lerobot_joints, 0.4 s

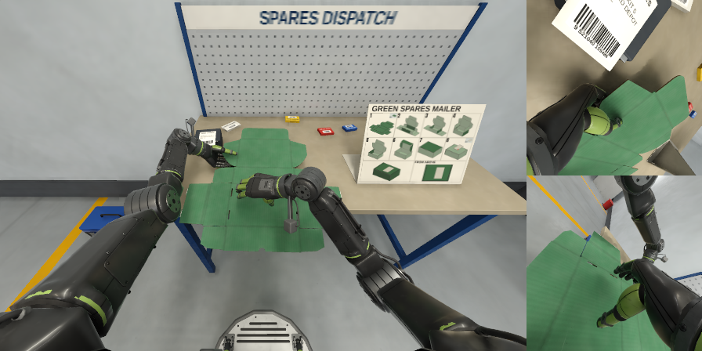R joints 31 14 -35 114 44 -76 -33, 457 25 66, 37 14 -92, 17 96 22, 95, tips 15 -8 124, 21 102 125, 4 101 126, -13 102 121, -27 98 106. L joints 65 4 14 26 34 -79 70, 701 125 59, 12 -98 -17, -36 -21 91, 6, tips 16 -38 125, 21 -63 126, 4 -56 125, -13 -51 122, -27 -54 110. Torso joints 441. Base. Head 0 45. Camera 106 0 532, 70 0 -71, 0 -100 0
{"right_j1.pos": 30.7, "right_j2.pos": 13.6, "right_j3.pos": -34.6, "right_j4.pos": 113.8, "right_j5.pos": 43.8, "right_j6.pos": -75.6, "right_j7.pos": -33.2, "right_grip.pos": 99, "right_thumb_x.pos": 14.8, "right_thumb_y.pos": -8.3, "right_thumb_z.pos": 124.1, "right_index_x.pos": 21.1, "right_index_y.pos": 101.8, "right_index_z.pos": 125.2, "right_middle_x.pos": 4.0, "right_middle_y.pos": 101.5, "right_middle_z.pos": 125.5, "right_ring_x.pos": -12.5, "right_ring_y.pos": 102.1, "right_ring_z.pos": 121.4, "right_little_x.pos": -27.2, "right_little_y.pos": 97.9, "right_little_z.pos": 105.6, "left_j1.pos": 64.6, "left_j2.pos": 4.0, "left_j3.pos": 14.5, "left_j4.pos": 26.5, "left_j5.pos": 34.2, "left_j6.pos": -79.2, "left_j7.pos": 69.7, "left_grip.pos": 6, "left_thumb_x.pos": 15.5, "left_thumb_y.pos": -38.0, "left_thumb_z.pos": 124.7, "left_index_x.pos": 21.0, "left_index_y.pos": -62.9, "left_index_z.pos": 125.8, "left_middle_x.pos": 4.1, "left_middle_y.pos": -55.6, "left_middle_z.pos": 125.0, "left_ring_x.pos": -12.7, "left_ring_y.pos": -51.4, "left_ring_z.pos": 121.5, "left_little_x.pos": -27.4, "left_little_y.pos": -53.6, "left_little_z.pos": 109.7, "t1.pos": 440.9, "forward.pos": 0.0, "left.pos": 0.0, "turn_left.pos": 0.0, "pan.pos": 0.0, "tilt.pos": 45.1}

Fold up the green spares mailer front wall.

{"right_j1.pos": 39.6, "right_j2.pos": 12.5, "right_j3.pos": -43.2, "right_j4.pos": 105.0, "right_j5.pos": 39.4, "right_j6.pos": -76.7, "right_j7.pos": -38.7, "right_grip.pos": 99, "right_thumb_x.pos": 15.1, "right_thumb_y.pos": -8.6, "right_thumb_z.pos": 124.4, "right_index_x.pos": 21.1, "right_index_y.pos": 102.0, "right_index_z.pos": 125.1, "right_middle_x.pos": 4.0, "right_middle_y.pos": 101.7, "right_middle_z.pos": 125.5, "right_ring_x.pos": -12.5, "right_ring_y.pos": 102.3, "right_ring_z.pos": 121.4, "right_little_x.pos": -28.2, "right_little_y.pos": 101.2, "right_little_z.pos": 104.0, "left_j1.pos": 64.5, "left_j2.pos": 4.0, "left_j3.pos": 14.5, "left_j4.pos": 26.8, "left_j5.pos": 34.2, "left_j6.pos": -79.4, "left_j7.pos": 69.8, "left_grip.pos": 0, "left_thumb_x.pos": 19.5, "left_thumb_y.pos": -72.1, "left_thumb_z.pos": 106.8, "left_index_x.pos": 20.0, "left_index_y.pos": -42.8, "left_index_z.pos": 118.1, "left_middle_x.pos": 4.6, "left_middle_y.pos": -46.3, "left_middle_z.pos": 120.5, "left_ring_x.pos": -12.5, "left_ring_y.pos": -51.3, "left_ring_z.pos": 121.6, "left_little_x.pos": -27.3, "left_little_y.pos": -54.5, "left_little_z.pos": 109.6, "t1.pos": 440.6, "forward.pos": 0.1, "left.pos": 0.0, "turn_left.pos": 0.0, "pan.pos": -0.1, "tilt.pos": 45.1}
